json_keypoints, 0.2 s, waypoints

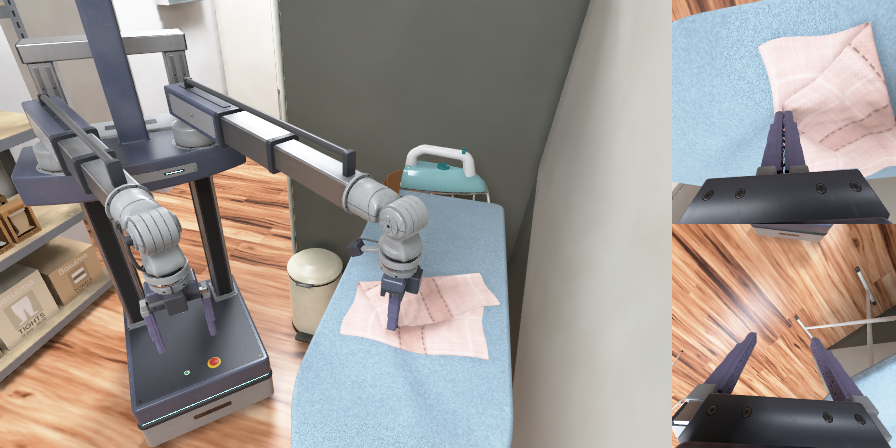R 684 5 926, 0 0 -100, 0 100 0, 80. L 826 365 926, 0 1 -100, -66 75 0, 1. Camera 1253 26 1509, -74 38 -56, 45 89 0
{"right": {"points": [684.6, 5.1, 1046.3, 684.4, -45.1, 926.4, 684.4, 54.9, 926.3]}, "left": {"points": [826.0, 363.8, 1046.0, 819.0, 372.5, 926.1, 833.1, 356.6, 926.0]}}

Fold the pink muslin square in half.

{"right": {"points": [684.5, 5.1, 1046.5, 684.4, -44.9, 926.5, 684.4, 55.1, 926.5]}, "left": {"points": [816.2, 340.0, 1046.5, 810.9, 349.3, 926.5, 821.6, 332.0, 926.4]}}
